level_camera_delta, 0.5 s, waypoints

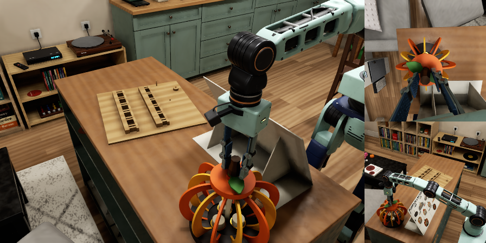R 128 480 497, 0 100 -1, -73 1 68, 39. Base. Camera 716, 0 58 82, 100 0 0

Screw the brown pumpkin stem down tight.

R500500501500443501461 B500500500
